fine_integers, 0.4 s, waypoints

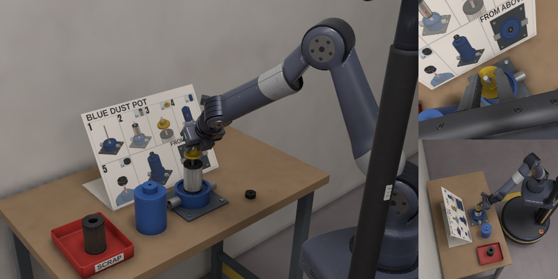R 532 342 188, 64 11 -76, 17 -98 1, 24. Camera -720 712 866, 85 -28 -45, -31 -95 2
53192,34233,18770,-28895,-2589,-10634,2422

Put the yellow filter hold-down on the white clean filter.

53125,34206,15984,-28881,-2581,-10631,0
